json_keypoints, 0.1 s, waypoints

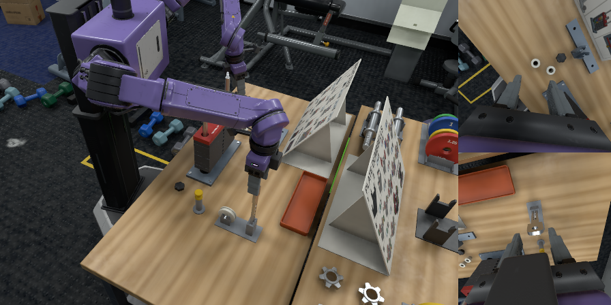R 569 -398 968, 1 0 -100, -24 -97 0, 52. L 423 101 917, 15 9 -98, 52 -86 0, 50. Base. Camera 589 -991 1631, -12 71 -69, 98 21 5
{"right": {"points": [568.0, -397.6, 1088.4, 577.1, -363.0, 968.3, 560.2, -432.9, 968.4]}, "left": {"points": [405.2, 90.4, 1034.8, 441.1, 71.0, 916.7, 405.0, 131.0, 916.6]}, "base": [0.0, 0.0, 0.000]}

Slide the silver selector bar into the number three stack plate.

{"right": {"points": [568.0, -398.2, 1083.2, 577.1, -363.5, 963.1, 560.2, -433.4, 963.2]}, "left": {"points": [405.1, 90.6, 1034.8, 441.1, 71.1, 916.7, 405.0, 131.1, 916.6]}, "base": [-0.9, 0.0, 0.000]}
